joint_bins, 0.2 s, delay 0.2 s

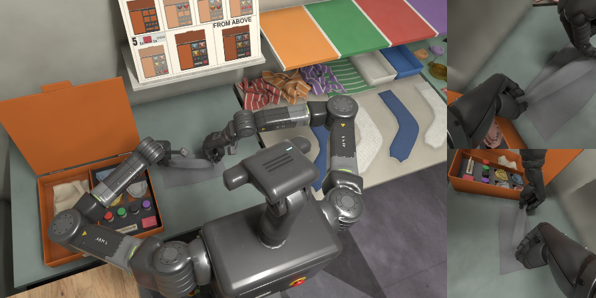R joints 93 35 -99 112 -99 50 -153, 405 -13 872, -21 0 -98, 55 82 -12, 0, tips 15 39 123, 16 54 124, 6 45 63, -10 43 56, -22 42 51. L joints 65 48 -68 114 56 -73 43, 463 152 843, -16 0 -99, -92 35 15, 1, tips 16 -40 123, 21 -56 125, 4 -56 124, -13 -52 122, -28 -53 109. Torso joints 252. Base. Camera -114 215 1901, 46 -23 -86, -34 -94 7

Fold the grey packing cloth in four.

124 128 127 126 130 127 125 2 128 128 128 128 128 128 128 128 128 128 128 128 128 128 128 128 127 127 127 130 127 127 1 128 128 128 128 128 128 128 128 128 128 128 128 128 128 128 128 128 128 128
